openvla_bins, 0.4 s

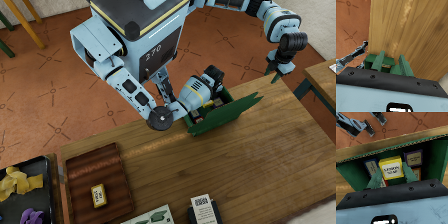R 203 -59 1074, 2 48 88, 92 -35 17, 53. L 474 -161 950, 3 48 88, 39 80 -45, 40. Base. Camera 999, -3 -48 -88

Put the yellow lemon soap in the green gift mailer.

130 144 159 127 128 128 96 128 128 128 128 128 128 92 128 128 128
